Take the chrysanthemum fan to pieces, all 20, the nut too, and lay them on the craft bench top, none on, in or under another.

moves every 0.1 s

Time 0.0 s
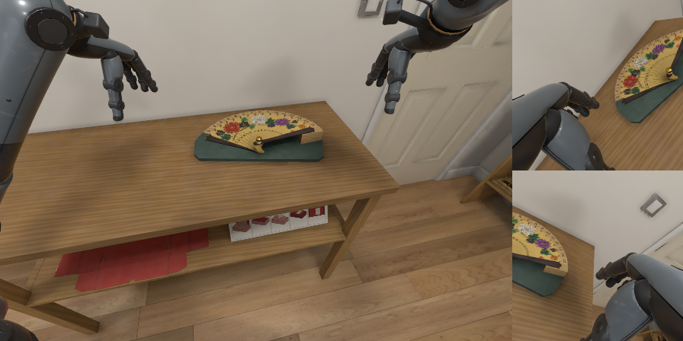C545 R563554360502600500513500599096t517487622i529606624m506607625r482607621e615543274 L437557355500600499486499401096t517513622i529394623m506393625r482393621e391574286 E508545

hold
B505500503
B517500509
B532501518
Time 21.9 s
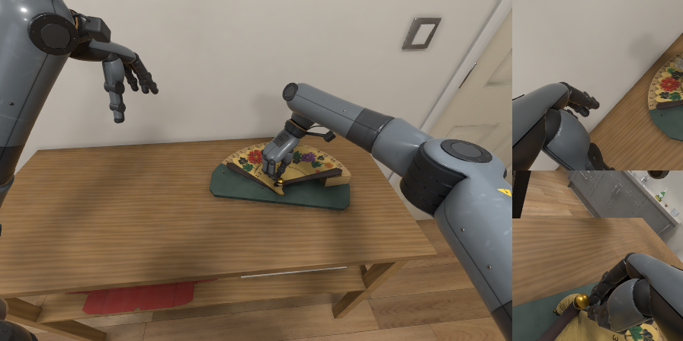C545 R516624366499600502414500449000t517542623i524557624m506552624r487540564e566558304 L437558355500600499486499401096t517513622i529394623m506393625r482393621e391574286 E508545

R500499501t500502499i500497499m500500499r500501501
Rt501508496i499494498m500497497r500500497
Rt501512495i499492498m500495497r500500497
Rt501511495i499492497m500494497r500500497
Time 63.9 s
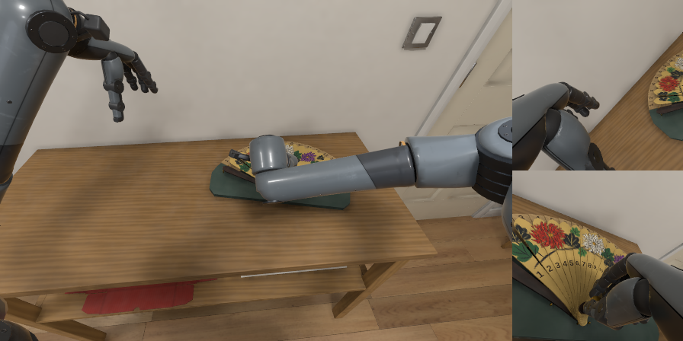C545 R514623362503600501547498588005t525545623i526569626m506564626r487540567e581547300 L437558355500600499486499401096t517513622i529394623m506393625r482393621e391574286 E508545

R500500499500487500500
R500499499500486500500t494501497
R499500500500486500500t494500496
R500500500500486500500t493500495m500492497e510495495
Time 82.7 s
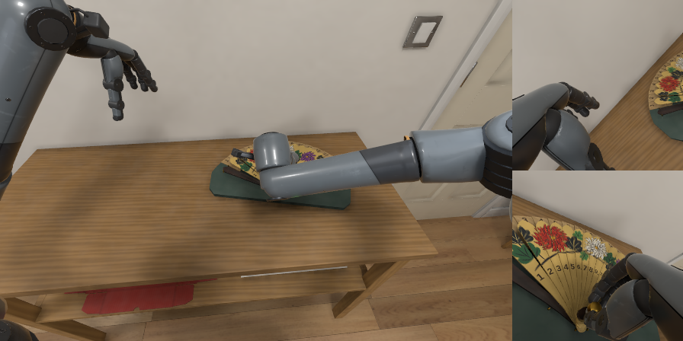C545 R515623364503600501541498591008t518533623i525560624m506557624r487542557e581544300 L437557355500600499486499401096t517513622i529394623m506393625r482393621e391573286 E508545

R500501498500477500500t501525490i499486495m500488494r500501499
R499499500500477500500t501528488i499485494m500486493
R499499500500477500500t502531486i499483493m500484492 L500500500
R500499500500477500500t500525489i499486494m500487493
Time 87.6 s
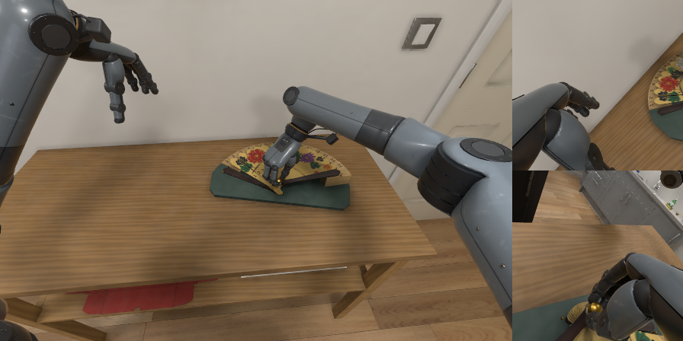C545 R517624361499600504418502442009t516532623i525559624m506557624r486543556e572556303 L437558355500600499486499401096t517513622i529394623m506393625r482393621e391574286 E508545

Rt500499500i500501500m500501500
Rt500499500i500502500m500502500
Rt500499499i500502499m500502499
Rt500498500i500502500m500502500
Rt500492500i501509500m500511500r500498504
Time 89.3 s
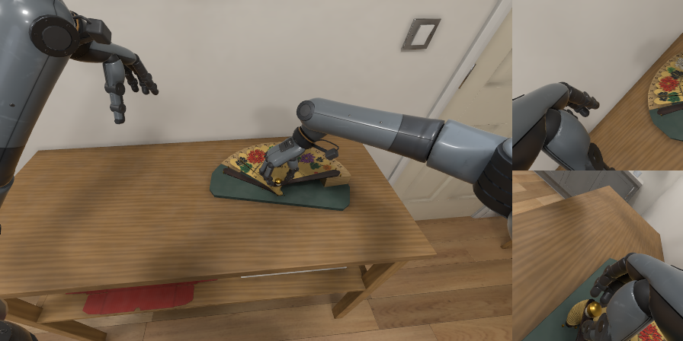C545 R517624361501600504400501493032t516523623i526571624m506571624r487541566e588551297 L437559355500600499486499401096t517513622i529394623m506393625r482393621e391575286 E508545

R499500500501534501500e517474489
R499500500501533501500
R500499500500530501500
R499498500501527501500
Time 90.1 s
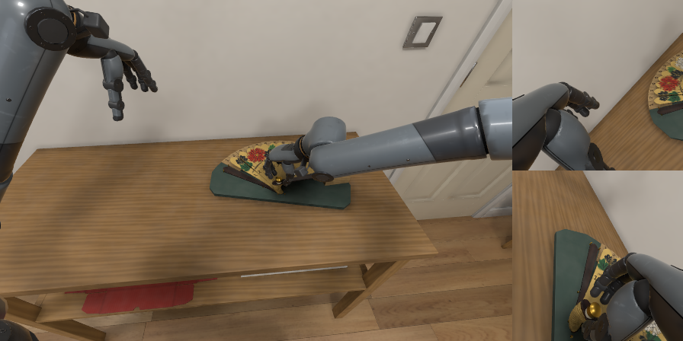C545 R515622362503600503427500568032t516523623i526571624m506571624r487541566e590528293 L437557355500600499486499401096t517513622i529394623m506393625r482393621e391574287 E508545

R500501500501527501500
R501499501501533501500
R501499502501535501500
R498499501501535501500
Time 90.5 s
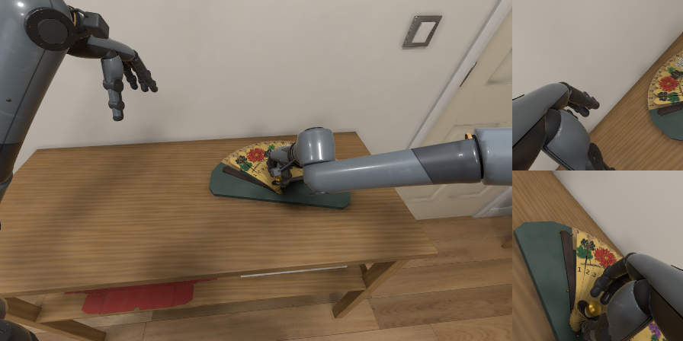C545 R515622363503600502465499593032t516523623i526571624m506571624r487541566e595539293 L437557355500600499486499401096t517513622i529394623m506393625r482393621e391574286 E508545

R498500501501534501500e487509509
R499501501501534501500
R500500501500534501500
R499500500500534500500e476505513
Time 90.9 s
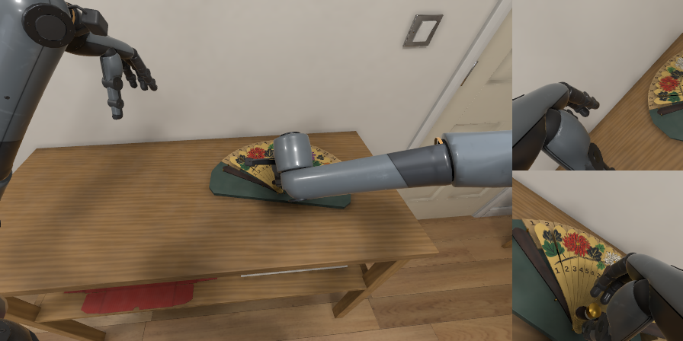C545 R515621364502600502516498599032t516523623i526571624m506571624r487541566e588542297 L437556355500600499486499401096t517513622i529394623m506393625r482393621e391573287 E508545

R499501500500535500500
R499501500500535500500
R500502500500535500500e471508511
R500501500500532500500
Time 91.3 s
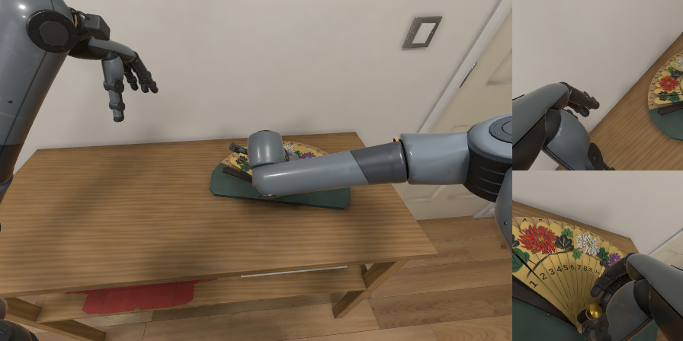C545 R515624365502600502563498578032t516523623i526571624m506571624r487541566e577547302 L437558355500600499486499401096t517513622i529394623m506393625r482393621e391574286 E508545

R499500499500525500500
R500501499499516500500
R500500500499508500500
hold
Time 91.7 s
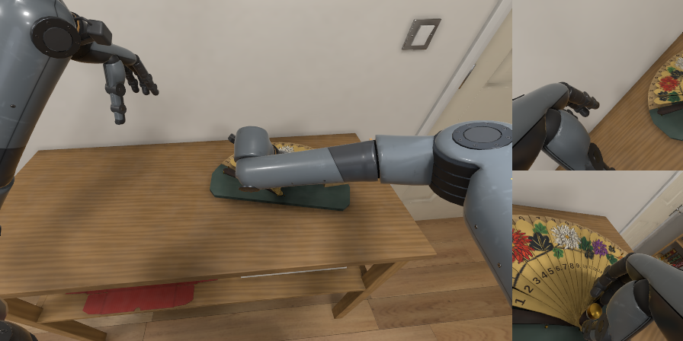C545 R516624365502600501582498558032t516523623i526571624m506571624r487541566e571551303 L437559355500600499486499401096t517513622i529394623m506393625r482393621e391575286 E508545

R500500499500500500500 L501500500
hold
hold
R499500500
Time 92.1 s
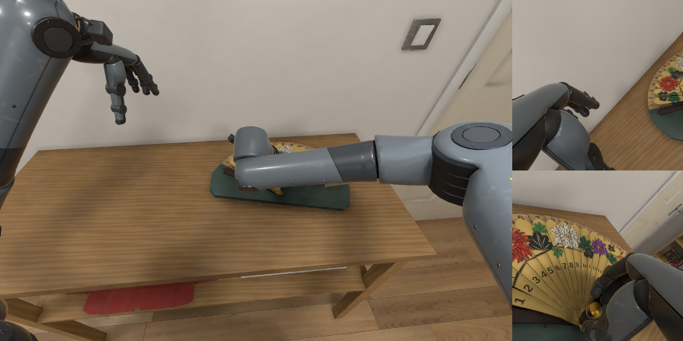C545 R515624365502600501582498558032t516523623i526571624m506571624r487541566e571551303 L437559355500600499486499401096t517513622i529394623m506393625r482393621e391575286 E508545

R498500500
hold
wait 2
Rt501504500i500497500m500495500
hold
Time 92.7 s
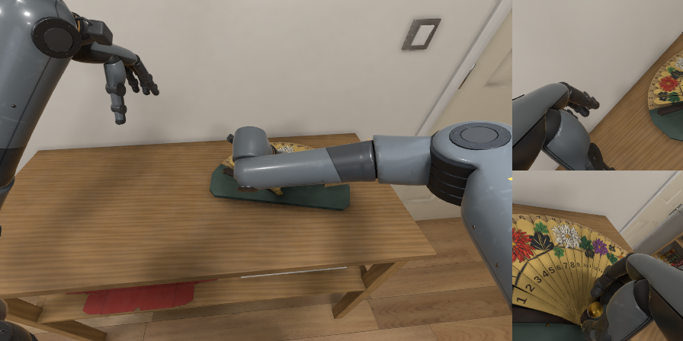C545 R515624365502600501582498558031t516523623i526570624m506570624r487541566e570551303 L437559355500600499486499401096t517513622i529394623m506393625r482393621e391575286 E508545

Ri500497500m500495500
Rt500503500i500497500m500495500
Ri500497500m500495500
Rt500503500i500497500m500495500
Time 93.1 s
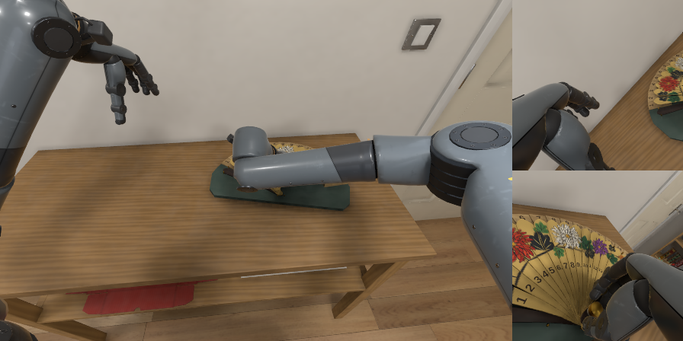C545 R515624365502600501582498558021t517528623i525566624m506563624r487541566e570551303 L437559355500600499486499401096t517513622i529394623m506393625r482393621e391575286 E508545

Rt500503500i500497500m500495500
Rt500503500i500497500m500501500
Rt500503501i500497501m500501500
Rt500498501i500497501
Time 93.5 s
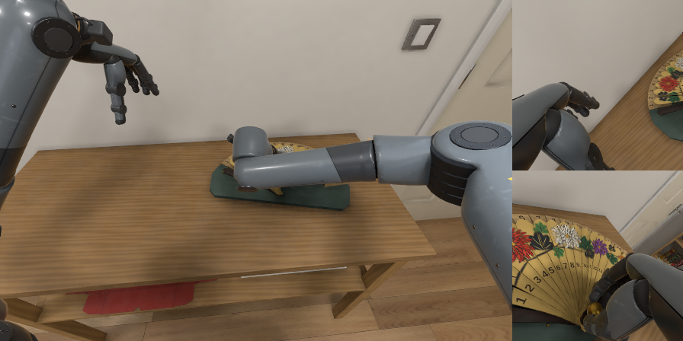C545 R515624365502600501582498558016t517530624i525563625m506562625r487541566e570551303 L437559355500600499486499401096t517513622i529394623m506393625r482393621e391575286 E508545

Rt500498500i500495500
Ri499493500
Ri499493500
Rt500502500i500499500m500499500
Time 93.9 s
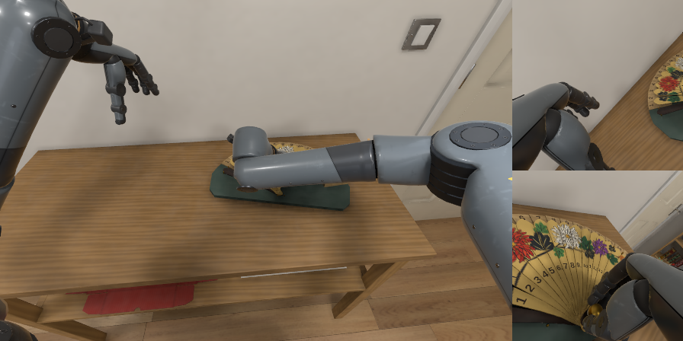C545 R515624365502600501582498558015t517528624i524557626m506562625r487541566e570551303 L437559355500600499486499401096t517513622i529394623m506393625r482393621e391575286 E508545

Rt501513497i500495497m500494498r500500499
Rt502519494i499493496m500492496r500500497
Rt502517495m500493497
R500500499t502518494i499491496m500491496r500500497 L500499499
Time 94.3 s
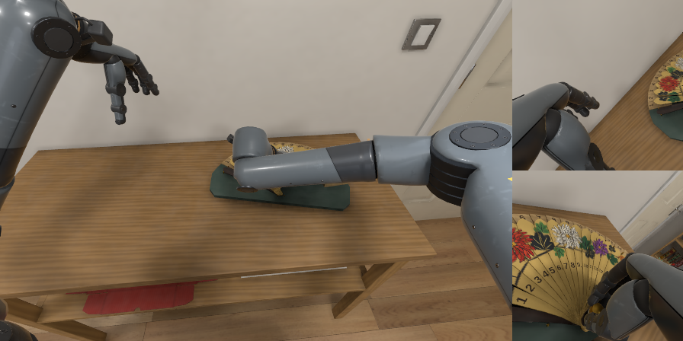C545 R515625364502600501582498558010t517532623i524557624m506561624r487541564e570551303 L437559355500600499486499401096t517513622i529394623m506393625r482393621e391575286 E508545

Rt502521492i499489495m500489495r500500497
Rt502523492
Ri499489496m500489495r500500497 L500500500
hold
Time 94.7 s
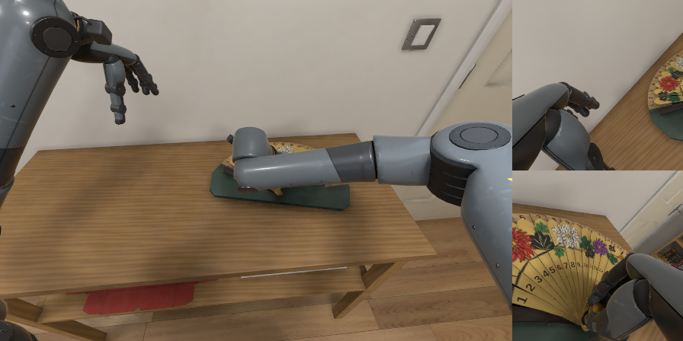C545 R515625364502600501582498558009t517533623i524556624m506561624r487541561e570551303 L437559355500600499486499401096t517513622i529394623m506393625r482393621e391575286 E508545

Rm500488495r500501497
hold
hold
Rr500501498
hold
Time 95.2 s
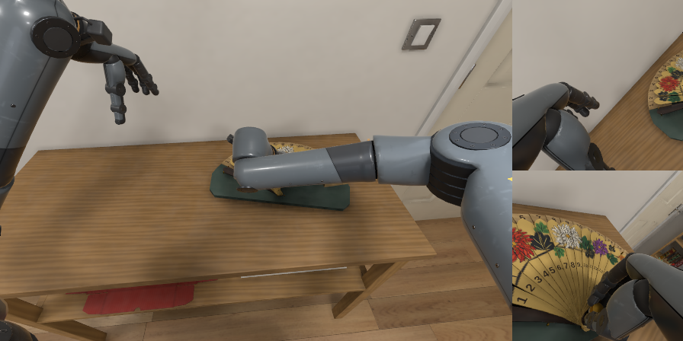C545 R515625364502600501582498558009t517533623i524556624m506561624r487542557e570551303 L437559355500600499486499401096t517513622i529394623m506393625r482393621e391575286 E508545

hold
hold
hold
hold
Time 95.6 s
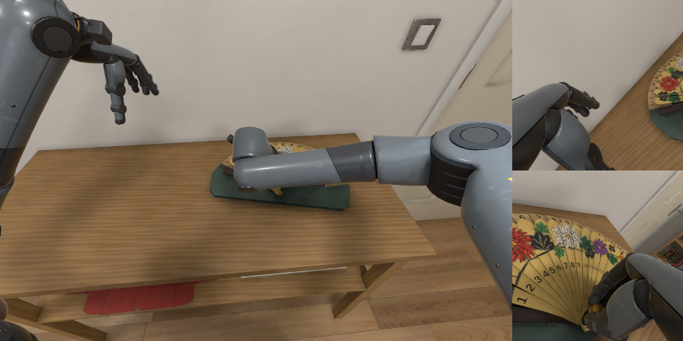C545 R515625364502600501582498558009t517533623i524556624m506561624r486542556e570551303 L437559355500600499486499401096t517513622i529394623m506393625r482393621e391575286 E508545

hold
hold
hold
hold
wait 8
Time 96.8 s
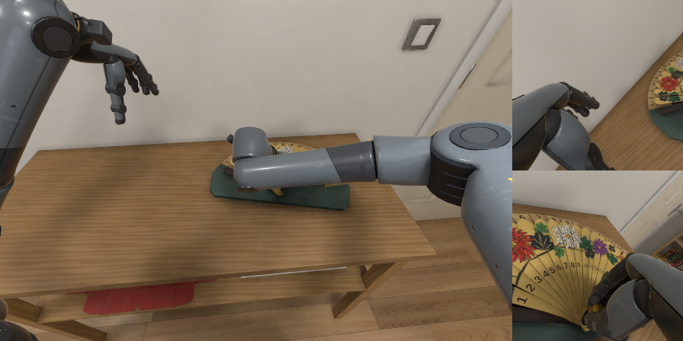C545 R515625364502600501582498558009t517533623i524556624m506561624r486542556e570551303 L437559355500600499486499401096t517513622i529394623m506393625r482393621e391575286 E508545

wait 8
Ri499490496m500487494
Rt502515495i499493497m500491496
R501500499t500504499i500498499m500498499
R501500498t500499500i500501500m500501500
Rt500499500i500501500m500502500
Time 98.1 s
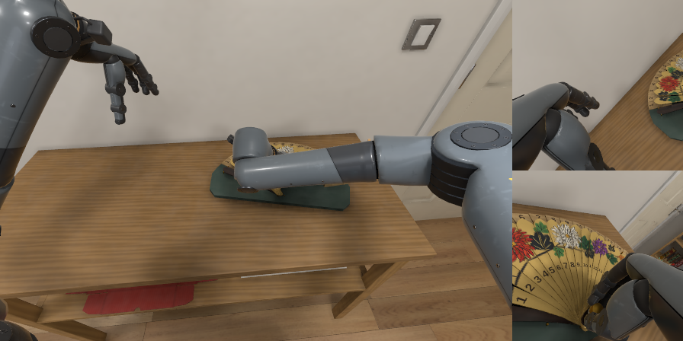C545 R515625364502600501582498558012t517531623i524558624m506562624r486542556e571551303 L437559355500600499486499401096t517513622i529394623m506393625r482393621e391575286 E508545

Rt500499500i500502500m500502500
Rt500498500i500502500m500502500
Rt500495500i501508500m500505500r500499503
Rt500495500i501510500r500499505
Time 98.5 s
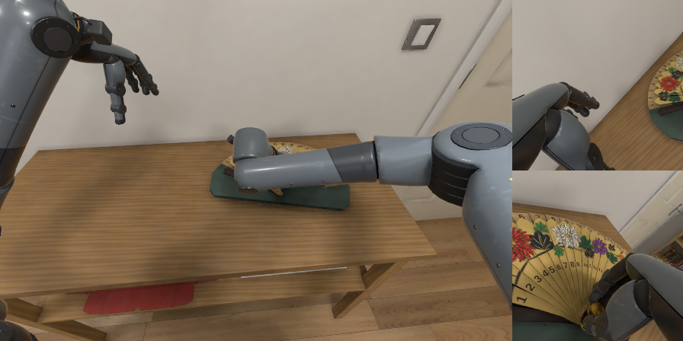C545 R515625364502600501582498558021t517527623i525563624m506566624r487542558e571551303 L437559355500600499486499401096t517513622i529394623m506393625r482393621e391575286 E508545

Rt500498500i501507500m500502500r500499505
Rt500502500i500499500m500499500r500499508
Rt500506500m500495500
Ri500496500m500495500
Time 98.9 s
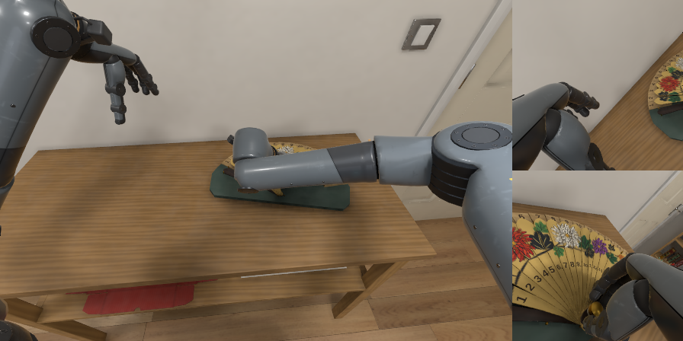C545 R515625364502600501582498558019t517530623i525565624m506565625r487540566e571551303 L437559355500600499486499401096t517513622i529394623m506393625r482393621e391575286 E508545

Rt500504500i500496500m500495500
Rt500504500i500496500m500495500
Ri500496500m500495500
Rt500499500i500495500m500500499
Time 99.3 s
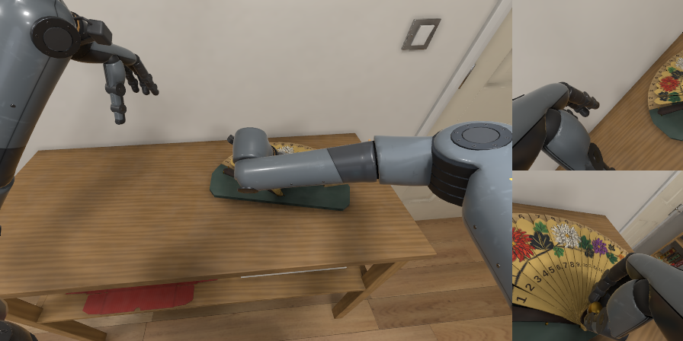C545 R515625364502600501582498558013t517531624i525561625m506561625r487540567e571551303 L437559355500600499486499401096t517513622i529394623m506393625r482393621e391575286 E508545

Rt501509498i500496499m500495498r500500499
Rt503523492i499491497m500489495r500500497
Rt504531487i499488495m500486494
Rt503524490i499490495m500488494r500500497
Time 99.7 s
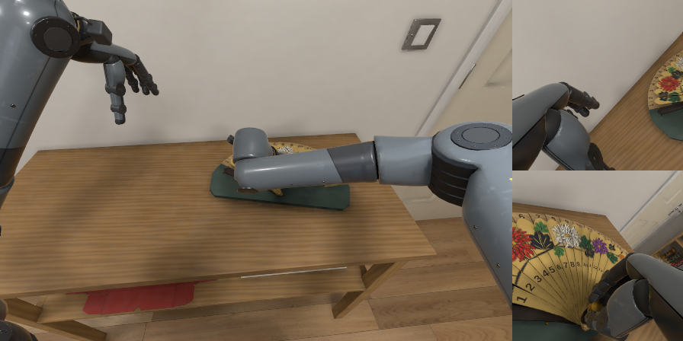C545 R515625364502600501582498558009t517535623i525560625m506560624r487541564e571551303 L437559355500600499486499401096t517513622i529394623m506393625r482393621e391575286 E508545

Rt503524490i499488495m500487494r500500497
R500499500500498500500t502523491r500500497
R500499500500493500500r500500497
R500499501500487500500
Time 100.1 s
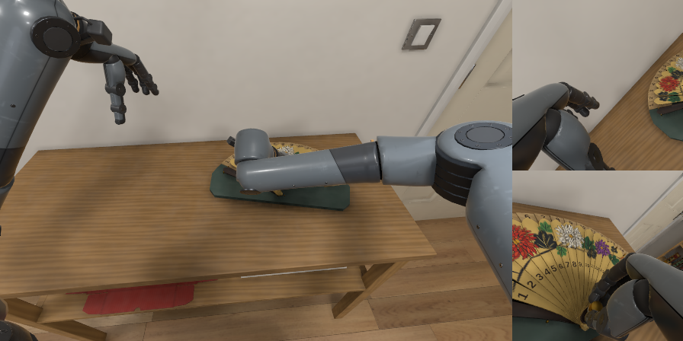C545 R515625364502600501577498563009t517535623i525560624m506560624r487541560e572551303 L437559355500600499486499401096t517513622i529394623m506393625r482393621e391575286 E508545

R501499501500480500500r500501497
R501499500500475499500
R501499499500474499500t502524490i499487496m500486494r500501498e520490493
R501499499500474500500t503528488i499485495m500485493r500501498 Le500500500
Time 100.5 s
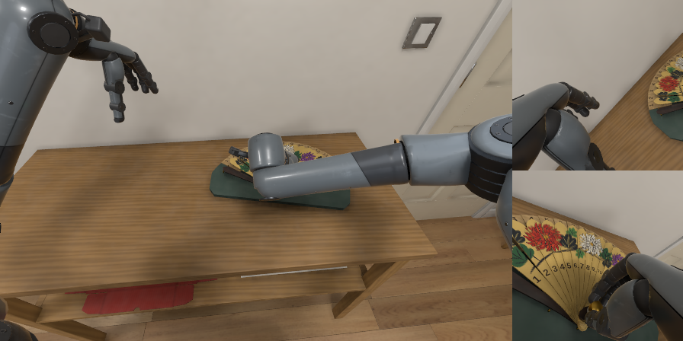C545 R515623364503600501549497587009t517535623i525560624m506560625r487542557e579546301 L437557355500600499486499401096t517513622i529394623m506393625r482393621e391573286 E508545

R501499499500473500500t504531486i499483494m500483492
R500499499500473500500t504533484i499482493m500482491r500501499
R500501498500474500500
R500499500500474500500
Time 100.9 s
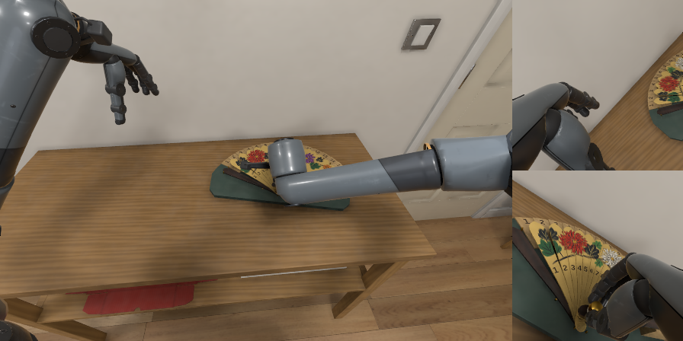C545 R514625363503600502511497599008t517535623i525560625m506559625r486543556e588545297 L437559355500600499486499401096t517513622i529394623m506393625r482393621e391575286 E508545

R501500500499473500500
R501500500500473500500
R501499500500474500500e511492492
R501499500500474500500
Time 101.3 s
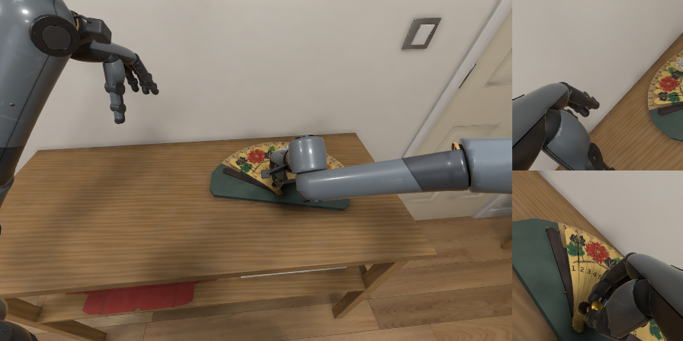C545 R514624362503600503471498596008t517535623i525560625m506559625r486543556e594542294 L437558355500600499486499401096t517513622i529394623m506393625r482393621e391574286 E508545

R500499500500473499500
R500500500499474499500
R501500500499474500500e494479500
R501499499499475500500
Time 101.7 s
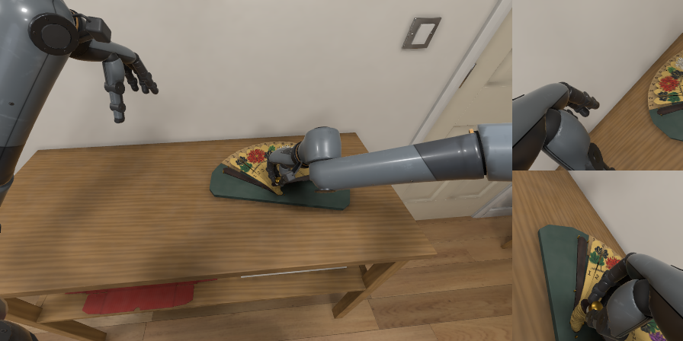C545 R515624362502600504436499576008t517535623i525560625m506559625r486543556e594536292 L437558355500600499486499401096t517513622i529394623m506393625r482393621e391574286 E508545

R501499499500479499500
R500499500500481499500e482478505
R501499501500482499500e490491504
R500500500500481499500
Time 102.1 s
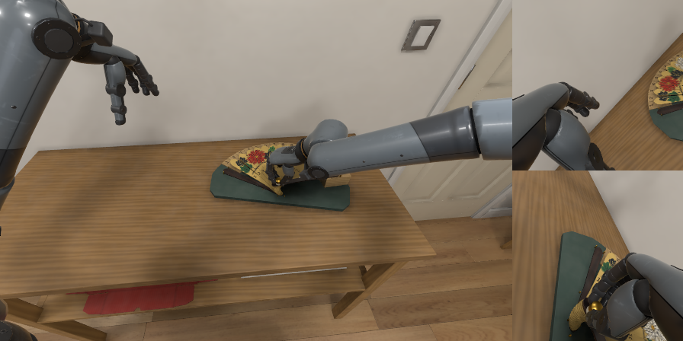C545 R516625362502600505416499555008t517535623i525560625m506559625r486543556e589529294 L437559355500600499486499401096t517513622i529394623m506393625r482393621e391575286 E508545

R500501498499479499500
R501500499499476499500
R501500500499474499500
R501499500500473499500
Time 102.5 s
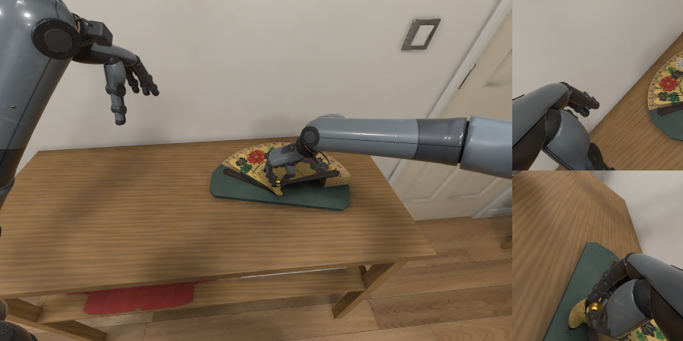C545 R516625361501600504402500522008t517535623i525560625m506559624r486543556e592543294 L437559355500600499486499401096t517513622i529394623m506393625r482393621e390575285 E508545

R500499500500473499500
R500500500500473499500
R500500500499473499500
R500500500499473499500e476511511
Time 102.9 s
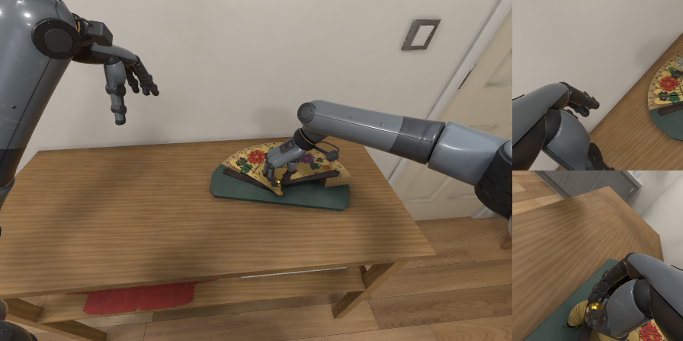C545 R517625361500600504402501481008t517535623i525560625m506559624r486543556e587552298 L437559355500600499486499401096t517513622i529394623m506393625r482393621e391575285 E508545

R500500501500473499500
R500499501500477499500t503532484
R500499500500483499500
R500500500500490499500t503531485m500483491
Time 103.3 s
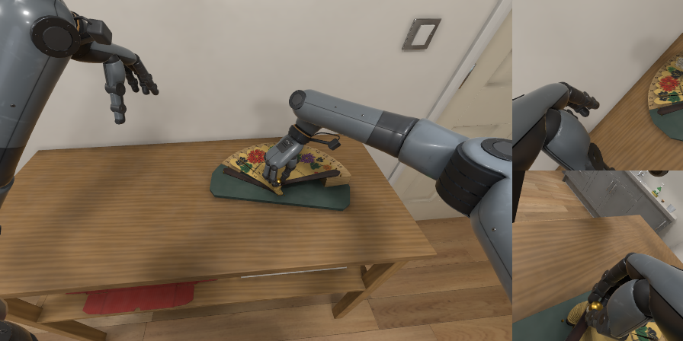C545 R517624361499600504412501452008t517535623i525560625m506559625r486543556e578555301 L437559355500600499486499401096t517513622i529394623m506393625r482393621e391575286 E508545

Rt502524490i499486495m500486494
Rt501522491i499488495m500487494
hold
hold
